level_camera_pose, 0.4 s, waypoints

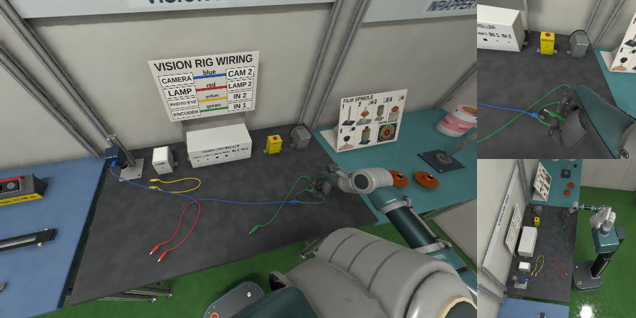R 285 599 328, -42 89 -18, 14 26 96, 1, tips 18 34 107, 18 57 108, 6 43 68, -10 41 60, -22 40 55. Base. Camera 689, 0 77 64, 100 0 0
R571650332458589482514526596001t500500500i500500500m500500500r500500500l500500500 B500500500

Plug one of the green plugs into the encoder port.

R579648339453587485534534588000t501503499i500498499
